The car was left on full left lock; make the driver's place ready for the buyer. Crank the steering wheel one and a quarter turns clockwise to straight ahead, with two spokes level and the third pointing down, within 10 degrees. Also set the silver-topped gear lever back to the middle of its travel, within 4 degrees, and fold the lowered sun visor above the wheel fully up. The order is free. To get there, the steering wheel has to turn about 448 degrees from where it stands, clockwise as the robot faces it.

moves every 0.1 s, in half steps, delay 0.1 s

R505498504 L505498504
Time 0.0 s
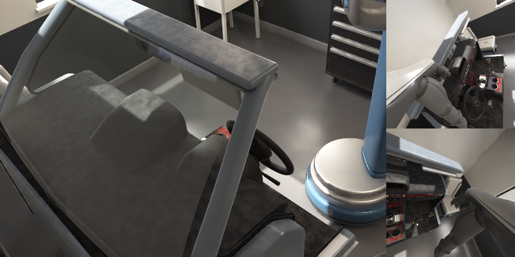C541 R480686758500600500400500506137t521485675i530648677m506649678r482650673l460647646e569677839 L550677617500600500600500493136t521515675i530352677m506351678r482350673l460353646e669671577

L502510501493502502500
L497532497485508507500
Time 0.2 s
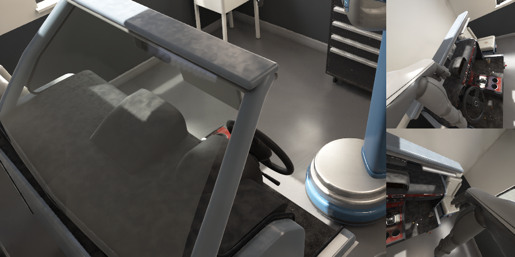C541 R480686759500600500400500506137t521485675i530648677m506649678r482650673l460647646e569677839 L550677617500600499600500493136t521515675i530352677m506351678r482350673l460353646e669671577

L489560490472514513500
L478582479458520516500
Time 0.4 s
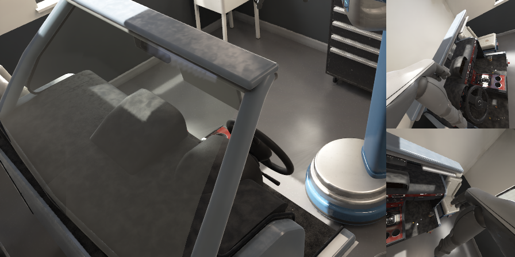C541 R480686759500600500400500506137t521485675i530648677m506649678r482650673l460647646e569677839 L548682616497600492599503490136t521515675i530352677m506351678r482350673l460353646e669673576

L471588474452522514500
L471582474453522512500
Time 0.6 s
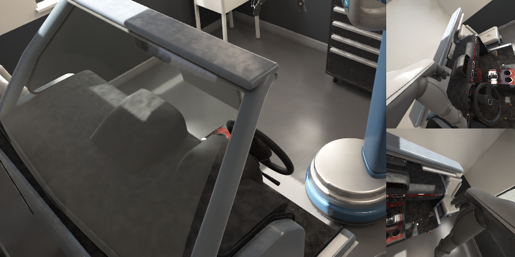C541 R480686759500600500400500506137t521485675i530648677m506649678r482650673l460647646e569677839 L545691612489597477598507482136t521515675i530352677m506351678r482350673l460353646e667682573

L472576477453520511500e474578484
L470574478450520509500e492540493
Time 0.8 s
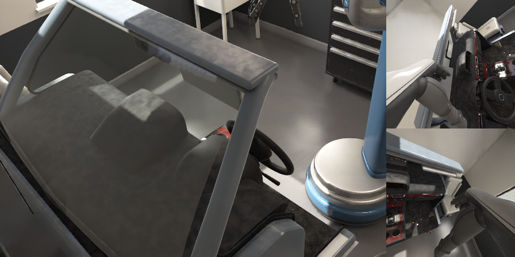C541 R480686758500600500400500506137t521485675i530648677m506649678r482650673l460647646e569677839 L541699608483591463596507473136t521515675i530352677m506351678r482350673l460353646e665691570

L467576473443518509500e519492501
L469576469440518508500e520478503
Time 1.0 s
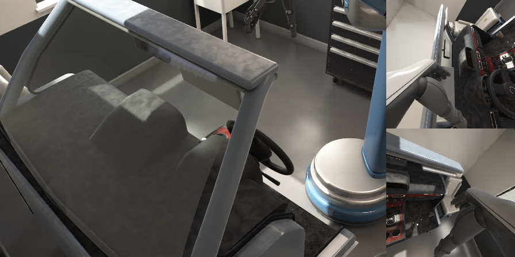C541 R479686758500600500400500506137t521485675i530648677m506649678r482650673l460647646e569677839 L537704606478585452594506468136t521515675i530352677m506351678r482350673l460353646e663697569

L468576471438520505500e504490501
L465572472437518504500e481508499
